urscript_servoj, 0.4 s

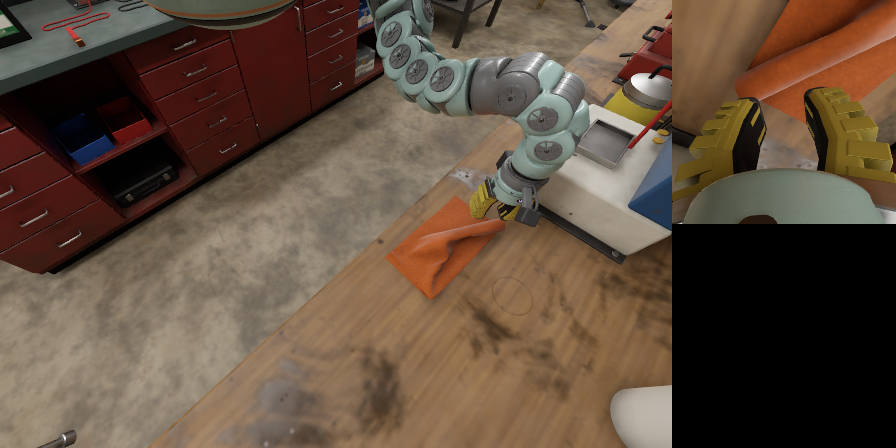R joints 22 12 27 18 47 -39 56, 504 -310 64, 0 1 -100, -100 5 0, 32. Torso joints 737. Camera 202 -629 522, -1 52 -85, 100 2 0
servoj([0.3829, 0.2159, 0.4784, 0.3181, 0.8189, -0.6783, 0.9728])
rq_move(163)
set_torso([0.737])

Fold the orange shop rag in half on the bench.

servoj([0.3467, 0.2232, 0.4824, 0.3038, 0.7948, -0.6713, 1.2516])
rq_move(151)
